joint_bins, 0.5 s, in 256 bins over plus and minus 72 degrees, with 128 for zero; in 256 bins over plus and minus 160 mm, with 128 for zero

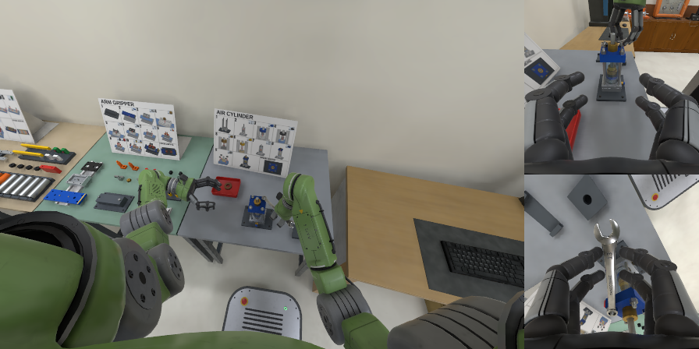R joints -25 -19 47 85 133 135 12, 420 -23 141, 8 10 -99, -80 60 0, 20, tips 19 -18 147, 18 18 147, -18 19 147, -18 -18 147. L joints 39 19 36 14 133 -164 40, 461 259 160, 0 -97 -26, -100 0 0, 72, tips 18 44 147, 18 -44 147, -18 -43 147, -18 44 146. Torso joints 828. Base. Camera 106 12 845, 58 8 -81, 14 -99 0

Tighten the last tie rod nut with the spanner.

128 129 128 127 128 128 127 45 128 128 128 128 128 128 128 128 128 128 128 128 128 128 128 128 128 128 128 145 128 128 128 128 128 128 128 128 128 128 128 128 128 128 128 128
